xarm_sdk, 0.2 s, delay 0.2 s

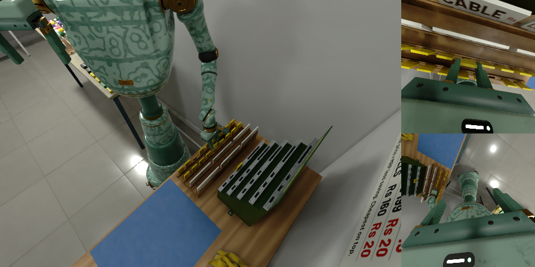R 342 -65 714, 0 0 -100, 0 -100 0, 110. L 202 367 104, 16 18 -97, 74 -67 0, 35. Base. Camera 728 337 959, -57 -4 -82, -3 100 -3
right.set_servo_cartesian([341.9, -64.5, 714.4, -180.0, 0.1, 0.0])
right.set_gripper_position(850)
left.set_servo_cartesian([201.8, 367.3, 103.7, 179.9, -13.9, 48.0])
left.set_gripper_position(268)
base.move(0.0, 0.0, 0.0)

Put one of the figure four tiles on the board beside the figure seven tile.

right.set_servo_cartesian([341.9, -64.8, 714.4, -180.0, 0.0, 0.0])
left.set_servo_cartesian([246.6, 384.7, 180.7, 179.9, -13.9, 48.0])
left.set_gripper_position(1)
base.move(0.1, 0.0, 0.0)
